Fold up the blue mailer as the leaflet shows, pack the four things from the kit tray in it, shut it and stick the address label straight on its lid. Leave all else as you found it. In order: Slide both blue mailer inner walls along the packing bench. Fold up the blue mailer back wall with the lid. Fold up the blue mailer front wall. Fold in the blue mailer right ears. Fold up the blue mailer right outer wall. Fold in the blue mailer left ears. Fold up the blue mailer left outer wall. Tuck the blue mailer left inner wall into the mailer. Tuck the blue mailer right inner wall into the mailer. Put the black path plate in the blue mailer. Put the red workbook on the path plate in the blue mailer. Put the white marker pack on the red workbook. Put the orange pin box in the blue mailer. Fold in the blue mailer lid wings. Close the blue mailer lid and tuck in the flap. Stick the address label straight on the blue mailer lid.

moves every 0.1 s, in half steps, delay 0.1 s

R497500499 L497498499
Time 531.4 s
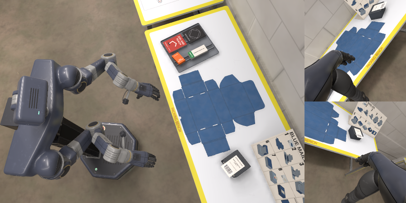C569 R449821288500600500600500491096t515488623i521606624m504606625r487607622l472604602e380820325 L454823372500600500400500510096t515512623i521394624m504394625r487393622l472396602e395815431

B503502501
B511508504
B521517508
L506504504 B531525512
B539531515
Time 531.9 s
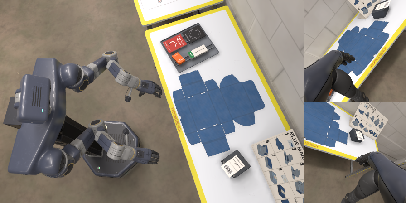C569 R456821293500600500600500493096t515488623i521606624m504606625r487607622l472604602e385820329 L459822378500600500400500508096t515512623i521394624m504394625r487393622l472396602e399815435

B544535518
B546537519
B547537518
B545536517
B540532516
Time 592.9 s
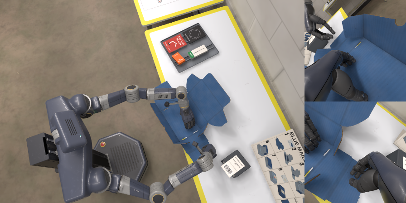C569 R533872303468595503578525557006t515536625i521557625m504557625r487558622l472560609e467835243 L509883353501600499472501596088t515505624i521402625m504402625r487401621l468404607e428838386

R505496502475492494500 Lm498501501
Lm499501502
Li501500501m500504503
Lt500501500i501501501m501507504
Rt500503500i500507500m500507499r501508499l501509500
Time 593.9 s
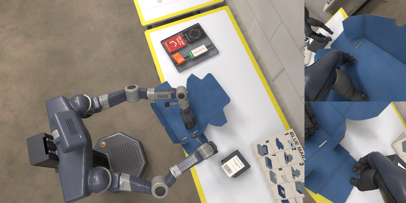C569 R535871302472594480576534556017t515539625i520573628m504570627r488574624l473577610e470829250 L509883353502600499471501596088t515506624i522402626m505402626r487401621l468403607e428838386

Ri501516499m500516501r499515500l498513497 Lm497502499
Ri501516498m500516500r499516499l497512496 Li500499500m497502499
Ri501515497m500516499r499516498l497512495
Ri501515496m500516498r499515497l497512494
Ri501515495m500516497r499515495l497512494 Lt501500500m498502503
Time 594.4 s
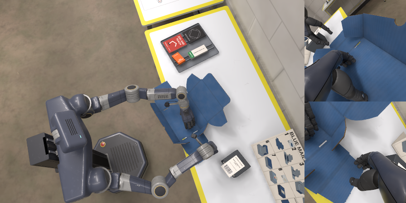C569 R535871302472594480576534556043t515539625i522598626m504596629r487599624l471598605e470829250 L509883353501600500472500596088t515505624i521401625m503401624r487401621l468403607e429838386

Ri501515494m500516496r499515494l497511493 Li501500500m499504503
Ri501514493m500516495r499515494l498509493 Lt502501500m500507504
R500504500i501514492m500516494r499514493l499504496 L498518505507498505500
R498510501i501511494m500515493r499510494 L497516504510498506500m500506504
R497516499m500510495l499504496 L496514504512498507500t499500500
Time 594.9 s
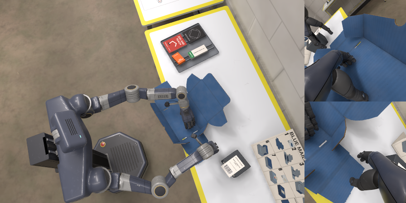C569 R535872302473594480576534556068t515539625i523622616m504623623r485623615l468612597e470829250 L509883353501600500472501596089t516505624i522401625m504402626r487401621l468403607e429837386

R497518499 L496514504515498508500i499500500m499504502
R497518499m500502499 L496514504515500508500m499503500
R498516496 L496514506513500509500m499502498
R498518496t501501499 L496514506512498507500m499500498
R497522499t501500500l499503497e500506500 L496512504m498502498
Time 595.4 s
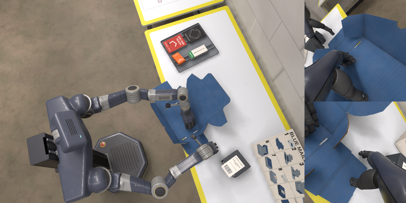C569 R535876301472594480576534556076t515539625i524628612m504633618r485629611l468613596e469832250 L509882353497600506472494596089t515505624i521401625m504401625r487401621l468403607e431835383

R496522502t500499500e500504500 Lm498502500
R496524500t499498500 Li501501500m498502502
R492530497t499497501 Li501502501m500504503
R479528490496504506500m501502500 L498512505504500504500i502503501m502506504
R471526486495510509500t500498501 Li500501500m503506504
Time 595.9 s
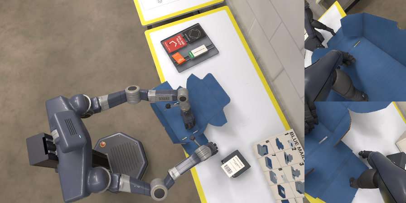C569 R534880301476595482578530556080t514537625i524628612m504635616r485629611l468613596e468835245 L509882353497600508471491595089t515505624i521402626m502402625r487401621l468403607e431834382

R465522484495512509500t500497501m502495504 L498514505m504506504
R463518483494514510500t499497501m501486509 Li499499500m504504503
R461514484495518512500t499496501i499498501m500485510 Lm503502501
R464514486495518512500t499495501r501499502 Li500499500m502501499
Rt499495501i499497502r501498502 Lm498499497
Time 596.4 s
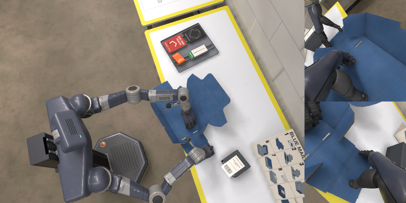C569 R527881299475596486584529547089t514533626i524629611m506643611r485629611l468614596e465839238 L509882353497600507471492595088t515506624i521402626m507403627r487401621l468403607e431834383

Rt499495501i499496503r501498502 Lm495498497
R492514493t499496501r500497502 Lm493498498
Rr500497501 Lm493498501
Rt500500499r500498500 L496508502i500502500m494500502
R490512494t501503499m500486510r500499499 L496502500i500504501m498504503
